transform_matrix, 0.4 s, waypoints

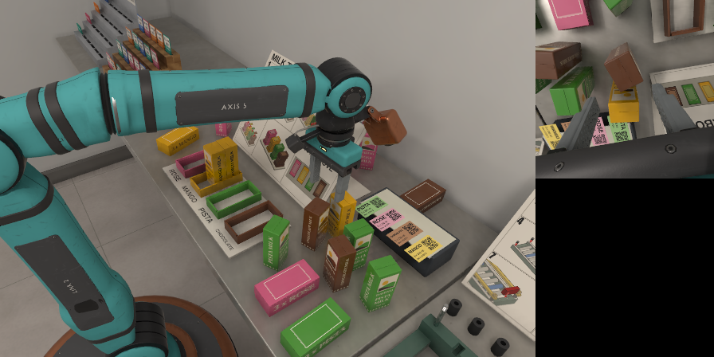R 509 -117 169, 0 0 -100, -7 100 0, 64. Base. Camera 80 -555 694, 42 64 -64, 84 -54 0
matrix: -0.997 -0.073 -0.001 0.509 -0.073 0.997 0.004 -0.117 0.001 0.004 -1.000 0.169; gripper: 0.064
base: 0.000 0.000 0.000

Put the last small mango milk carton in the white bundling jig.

matrix: -0.996 0.094 0.002 0.551 0.094 0.996 -0.001 -0.123 -0.002 -0.001 -1.000 0.156
